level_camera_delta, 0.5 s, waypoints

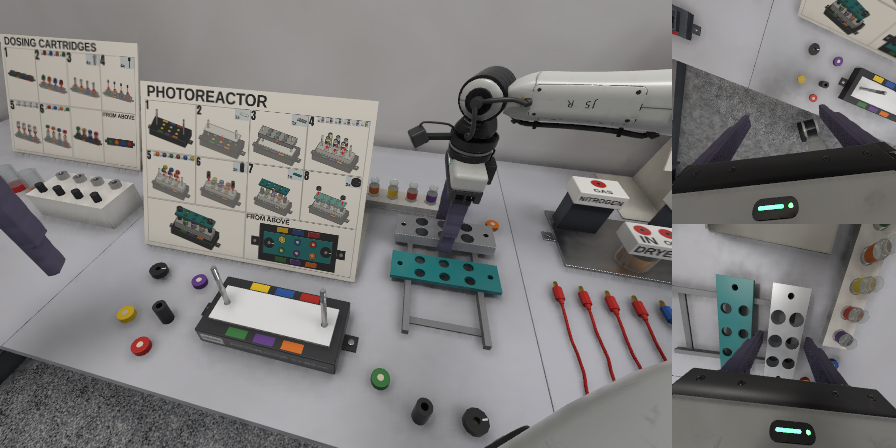R 209 417 437, 0 100 0, 21 0 98, 76. L -383 264 208, 0 100 0, 96 0 28, 128. Base. Head -25 43. Camera 450, 0 68 74, 100 0 0

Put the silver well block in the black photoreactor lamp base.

R500502500500500500460 L500500500500500500500 B500500500
